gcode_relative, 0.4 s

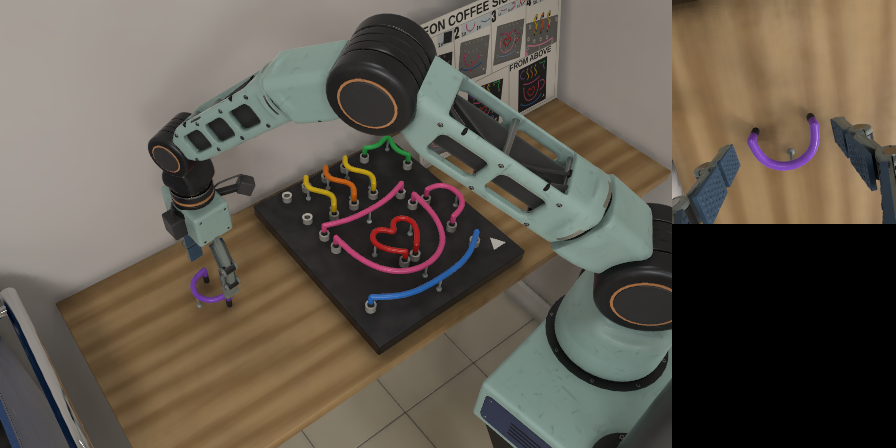R 577 241 833, 0 -1 -100, -100 3 0, 94. Base. Camera -51 547 1695, 48 -46 -75, -69 -72 0

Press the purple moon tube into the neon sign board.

G91 G1 X0.8 Y-1.4 Z-21.0 A0.2 B0.2 C0.0 S93.8
